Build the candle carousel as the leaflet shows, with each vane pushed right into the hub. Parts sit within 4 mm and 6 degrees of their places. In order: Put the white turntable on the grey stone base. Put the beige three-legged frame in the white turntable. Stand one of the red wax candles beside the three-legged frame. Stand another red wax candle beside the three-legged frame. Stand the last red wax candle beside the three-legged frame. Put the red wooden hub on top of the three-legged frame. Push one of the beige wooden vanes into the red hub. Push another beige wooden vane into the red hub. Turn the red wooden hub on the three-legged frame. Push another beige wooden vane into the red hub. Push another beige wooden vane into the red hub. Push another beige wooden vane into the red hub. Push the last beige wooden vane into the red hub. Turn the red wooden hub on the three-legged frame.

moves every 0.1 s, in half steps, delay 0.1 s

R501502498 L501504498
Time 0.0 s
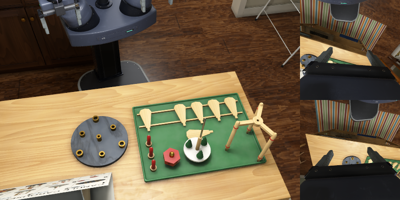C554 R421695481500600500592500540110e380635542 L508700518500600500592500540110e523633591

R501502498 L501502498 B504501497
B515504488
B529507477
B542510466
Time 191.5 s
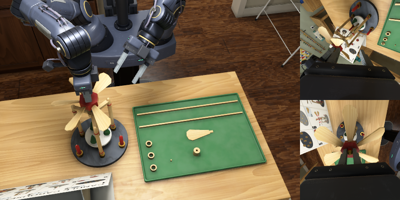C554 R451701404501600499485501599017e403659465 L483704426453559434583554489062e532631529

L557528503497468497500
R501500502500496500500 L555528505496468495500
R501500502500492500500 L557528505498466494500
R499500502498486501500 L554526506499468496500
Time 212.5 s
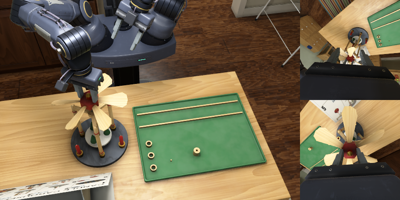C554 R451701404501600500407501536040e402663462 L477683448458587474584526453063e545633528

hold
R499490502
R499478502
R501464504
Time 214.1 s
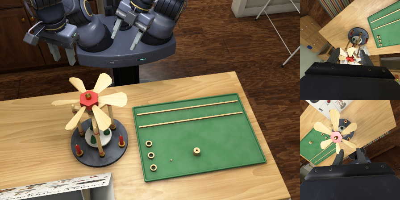C554 R436671417501600500407501536040e402646479 L477683448458587474584526453063e545633528

hold
hold
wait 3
R503502503
hold
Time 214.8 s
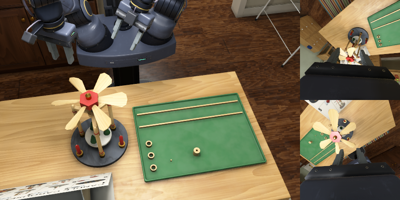C554 R436671417501600500407501536040e402646480 L477683448458587474584526453063e545633528

hold
hold
hold
hold
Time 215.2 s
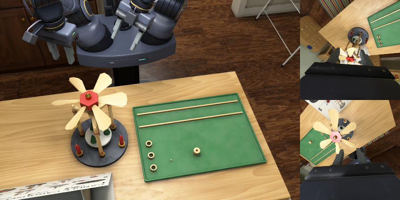C554 R436671417501600500407501536040e402646480 L477683448458587474584526453063e545633528

hold
hold
hold
hold
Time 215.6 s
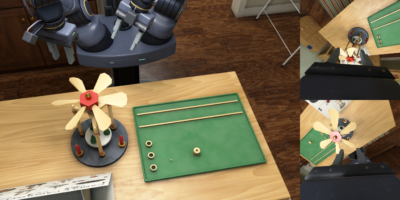C554 R436671417501600500407501536040e402646480 L477683448458587474584526453063e545633528

hold
hold
hold
hold
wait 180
done
